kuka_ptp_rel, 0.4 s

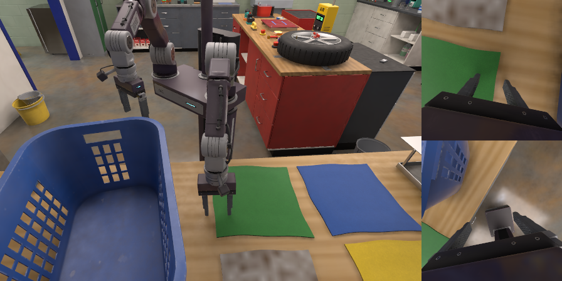R joints -34 29 83 0 67 34, 405 45 1108, 0 0 -100, 0 -100 0, 110. L joints 36 53 82 -6 39 9, 436 479 930, 4 11 -99, 65 -76 -6, 62. Torso joints 737. Camera 779 731 1570, -60 -50 -63, -65 76 1

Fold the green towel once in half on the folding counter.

R: PTP_REL {A1 0.00, A2 0.07, A3 -0.09, A4 0.00, A5 0.04, A6 -0.01}
L: PTP_REL {A1 -0.02, A2 2.10, A3 -0.52, A4 -0.22, A5 -1.56, A6 0.30}
